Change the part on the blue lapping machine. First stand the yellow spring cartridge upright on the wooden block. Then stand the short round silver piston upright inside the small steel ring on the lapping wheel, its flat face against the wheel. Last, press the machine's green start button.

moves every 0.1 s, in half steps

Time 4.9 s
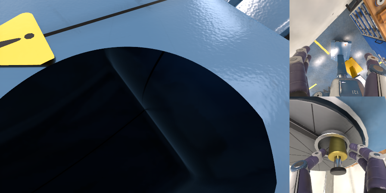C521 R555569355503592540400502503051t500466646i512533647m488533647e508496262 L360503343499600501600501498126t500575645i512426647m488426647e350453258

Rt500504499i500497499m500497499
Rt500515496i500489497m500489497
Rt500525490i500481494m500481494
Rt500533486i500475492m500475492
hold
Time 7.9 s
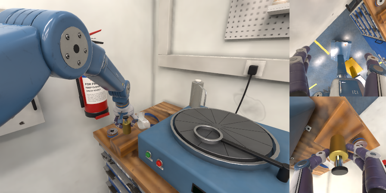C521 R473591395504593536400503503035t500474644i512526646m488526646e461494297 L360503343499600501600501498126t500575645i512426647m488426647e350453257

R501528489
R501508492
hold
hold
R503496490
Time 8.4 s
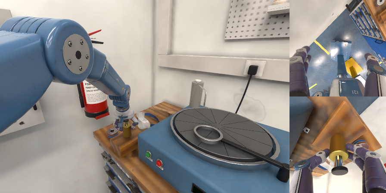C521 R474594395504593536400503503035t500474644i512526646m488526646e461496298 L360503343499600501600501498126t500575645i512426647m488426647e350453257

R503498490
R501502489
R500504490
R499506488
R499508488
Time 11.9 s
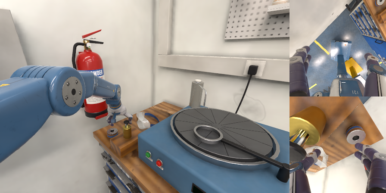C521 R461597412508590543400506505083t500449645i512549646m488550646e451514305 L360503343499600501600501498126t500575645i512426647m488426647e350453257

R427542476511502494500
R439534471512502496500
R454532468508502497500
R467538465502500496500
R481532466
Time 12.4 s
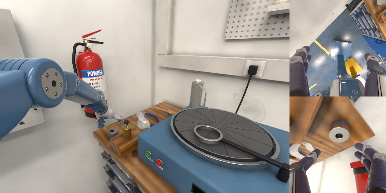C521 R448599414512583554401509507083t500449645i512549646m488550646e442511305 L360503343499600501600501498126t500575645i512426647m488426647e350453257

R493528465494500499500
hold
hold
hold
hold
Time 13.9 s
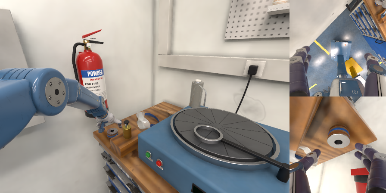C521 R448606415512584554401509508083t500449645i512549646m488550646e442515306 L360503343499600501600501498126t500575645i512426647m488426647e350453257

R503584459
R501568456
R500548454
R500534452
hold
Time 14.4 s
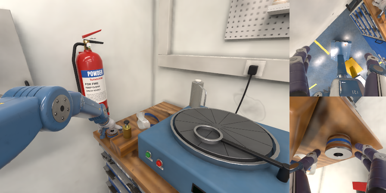C521 R449614415512583554401509508083t500449645i512549646m488550646e442525306 L360503343499600501600501498126t500575645i512426647m488426647e350453257

hold
R500530452
hold
hold
hold
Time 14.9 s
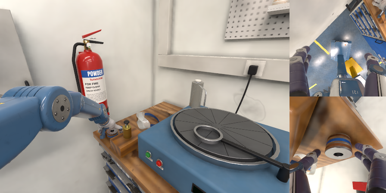C521 R448614415512583554401509508083t500449645i512549646m488550646e442525306 L360503343499600501600501498126t500575645i512426647m488426647e350453257

Rt500507500i500495500m500495500
Rt500514500i500488500m500488500
Ri500488500m500488500
Ri500488500m500488500
Rt500501500i500499500m500499500
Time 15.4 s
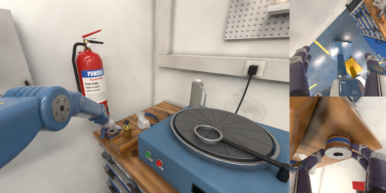C521 R448614415511583554401509508059t500462645i512539647m488537647e442524306 L360503343499600501600501498126t500575645i512426647m488426647e350453257

Rt500510498i500491499m500493499
Rt500523494i500482497m500484497
Rt500533489i500473493m500475494
R502526450t500530490
R501518446489500499500t500534488i500468492m500472493
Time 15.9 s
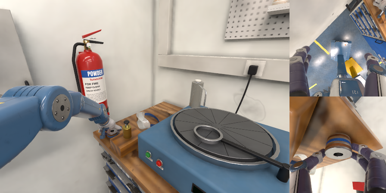C521 R448614415511583554401509508054t500465644i512538646m488536646e442524306 L360503343499600501600501498126t500575645i512426647m488426647e350453257

R501488453492500499500
R505452461494500499500
R510424467i500469492
R516400465497502500500
R522390460497504500500
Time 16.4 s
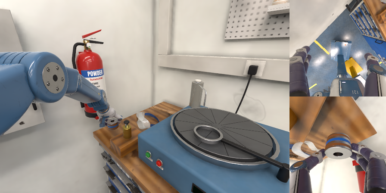C521 R451593414512583555401508508054t500465645i512537646m488535646e443508304 L360503343499600501600501498126t500575645i512426647m488426647e350453257

R533390458497504500500
R545404454496504498500
R561408455497506500500
R572422449497508500500
R585430443497508500500
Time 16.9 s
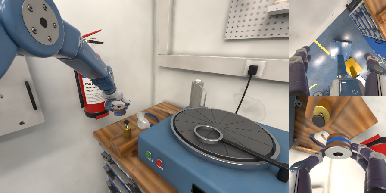C521 R466570406514583554401508513054t500465645i512537646m488535646e451485295 L360503343499600501600501498126t500575645i512426647m488426647e350453257

R591438441497508500500
R595444443500510500500
R597458442500512500500
R605470440499512498500
R610478439499512498500
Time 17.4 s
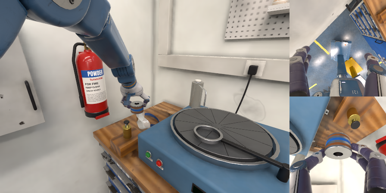C521 R491561392517584551402508520054t500465645i512537646m488535646e468476283 L360503343500600501600501498126t500575645i512426647m488426647e350453257

R609486437499512498500
R604490435500512497500
R604490435499512496500
R609488437498512497500
R604490438499512498500
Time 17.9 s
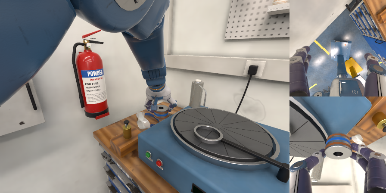C521 R518560379521584549404508528054t500465645i512537646m488535646e488477271 L360503343499600501600501498126t500575645i512426647m488426647e350453257

R603490437499512498500
R604492435499512498500
R604492435499512498500
R602496435499512498500
R596496437499510498500
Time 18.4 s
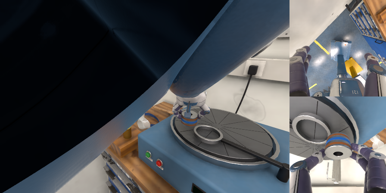C521 R545561366525585547407507536054t500465645i512537646m488535646e503485259 L360503343499600501600501498126t500575645i512426647m488426647e350453257

R587498442499510498500
R573498447499508498500
R552502456498506497500
R528504465
R510500474499504498500
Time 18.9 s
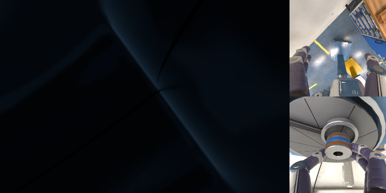C521 R560565358527585545409508540054t500465645i512537646m488534646e508492256 L360503343499600501600501498126t500575645i512426647m488426647e350453257

hold
hold
hold
hold
hold
R492490481
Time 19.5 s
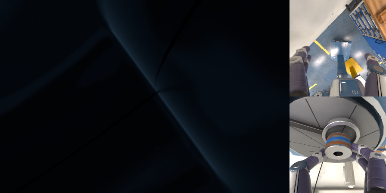C521 R561565358528585544409508541054t500465645i512537646m488534646e508492256 L360503343499600501600501498126t500575645i512426647m488426647e350453257

R491490479
hold
hold
hold
hold
R497494480
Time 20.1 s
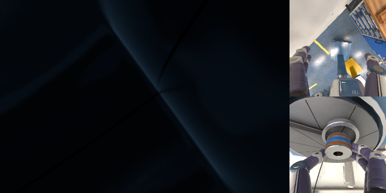C521 R560565358528585544409508541054t500465645i512537646m488534646e509492255 L360503343499600501600501498126t500575645i512426647m488426647e350453257

R500498480
R500502480
R498500481
R494500479
R492500481
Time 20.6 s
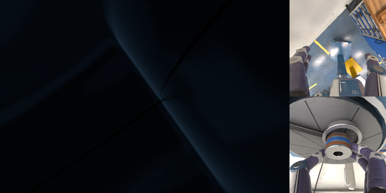C521 R561568358528585544409508541054t500465645i512537646m488534646e509493256 L360503343499600501600501498126t500575645i512426647m488426647e350453257

R492500481
R492500481
R492500481
R492500481
R494498479
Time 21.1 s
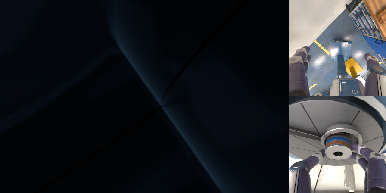C521 R561570358528585544409508541054t500465645i512537646m488534646e509494256 L360503343499600501600501498126t500575645i512426647m488426647e350453257

R494498479
R494498479
R494498479
R495500481
R494502482
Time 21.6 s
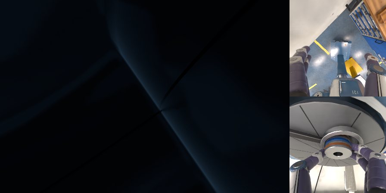C521 R561572357528585545409508541054t500465645i512537646m488534646e509495257 L360503343499600501600501498126t500575645i512426647m488426647e350452257

R494488482 L499500493
hold
hold
hold
hold
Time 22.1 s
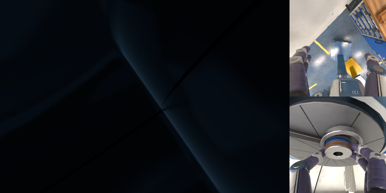C521 R561571357527585544409508541053t500465645i512537646m488534646e509495256 L360503343499600501600501498126t500575645i512426647m488426647e350453257

hold
R496492482
R496494482
hold
hold
R495490481
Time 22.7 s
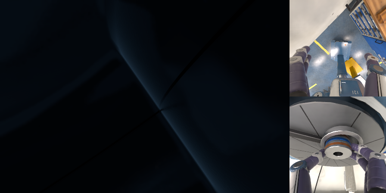C521 R561571357527585544409508541053t500465645i512537646m488534646e509495257 L360503343499600501600501498126t500575645i512426647m488426647e350453257

hold
hold
hold
hold
R495490481
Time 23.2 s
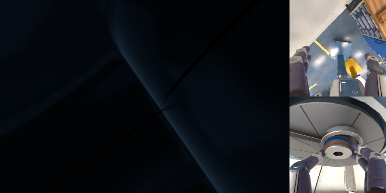C521 R561571357527585544409508541053t500465645i512537646m488534646e509495256 L360503343499600501600501498126t500575645i512426647m488426647e350453257

hold
hold
R494494482t500524494i500478496m500481496
Rt500507499i500494499m500494499
Rt500499500i500501500m500501500
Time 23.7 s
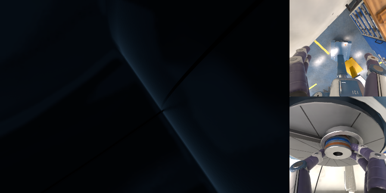C521 R561571357527585544409508541055t500464645i512537646m488535646e509495256 L360503343499600501600501498126t500575645i512426647m488426647e350453257

Rt500497500i500504500m500504500
Rt500495500i500505500m500506500
Rt500494500i500506500m500507500
Rt500495500i500502500m500505500
Rt500497500m500502500
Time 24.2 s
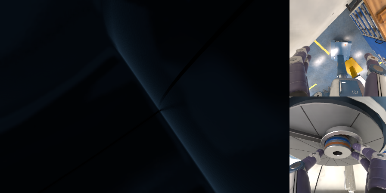C521 R561571357528585545409508541069t500457645i512543646m488542646e509495256 L360503343499600501600501498126t500575645i512426647m488426647e350453257

R495494484t500499500
R490480485499500498500
R478466485496498498500
R445466482492494493500
R414476478487492487500
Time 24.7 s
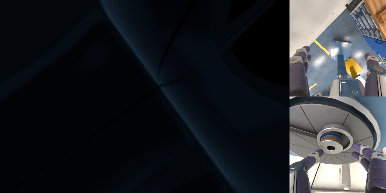C521 R553566357529586543408513537069t500457645i512542646m488542646e509491254 L360503343499600501600501498126t500575645i512426647m488426647e350453257

R396490475485490484500
R392502476483488485500
R389514475483488485500
R390520480483488485500
R391524479483488485500
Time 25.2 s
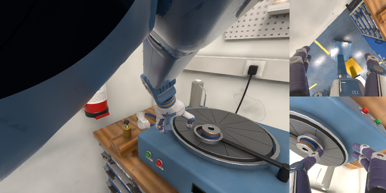C521 R524568355539586534408532524069t500457645i512542646m488542646e501480255 L360503343499600501600501498126t500575645i512426647m488426647e350453257

R394526479483488485500
R395528481484488487500
R397534482484488487500
R398544484484488487500
R402554486486488488500
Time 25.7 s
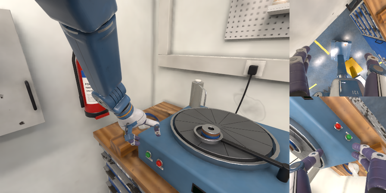C521 R497578352548584527412547509069t500457645i512542646m488542646e478469271 L360503343499600501600501498126t500575645i512426647m488426647e350453257

R410564487487490490500
R419574488489490489500
R434584491491492492500
R449592490493494495500
R469590494496496498500
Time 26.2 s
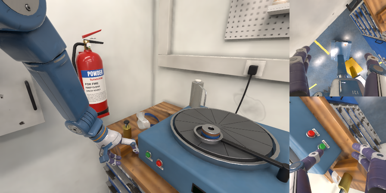C521 R479599351553582523416555498069t500457645i512542646m488542646e450477290 L360503343499600501600501498126t500575645i512426647m488426647e350453257

R483582495499496498500
R495564494
R501540492
R503518490
R501504492500500500500
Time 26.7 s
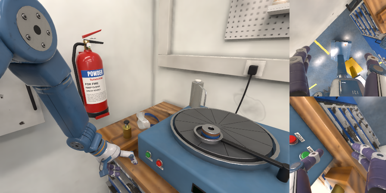C521 R477612351553582523417555497069t500457645i512542646m488542646e447488297 L360503343499600501600501498126t500575645i512426647m488426647e350453257

L499498493
hold
hold
hold
R503500495
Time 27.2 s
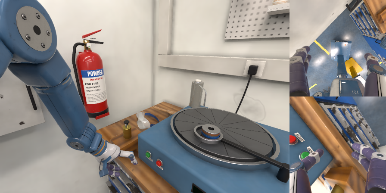C521 R477612351553582523417555497069t500457645i512542646m488542646e447488297 L360503343499600501600501498126t500575645i512426647m488426647e350453257

R506500495
hold
hold
hold
R503500495t500490500i500510500m500511500
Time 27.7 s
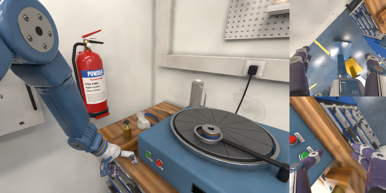C521 R478612351553582523417555497069t500456645i512542646m488542646e447488297 L360503343499600501600501498126t500575645i512426647m488426647e350452257

R506500498t500478500i500522500m500523500
R510498500t500471501i500531500m500531500
R510498500t500479501
R510500500t500489500m500512499
R510500500t500495499i500503500
